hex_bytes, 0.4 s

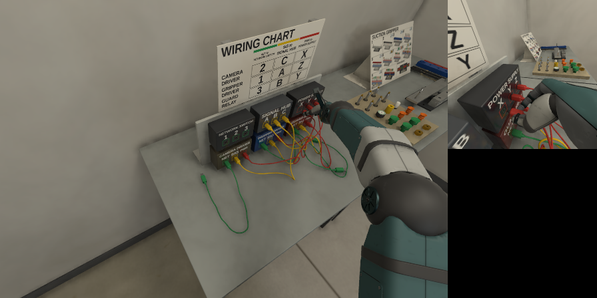R 335 531 658, -43 70 57, 85 10 52, 2, tips 16 35 124, 16 58 125, 7 45 63. Base. Head 53 49. Camera 697, 0 75 66, 100 0 0

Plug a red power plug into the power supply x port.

80880C81F800800800FFF800800800800800800800800800800800800800800
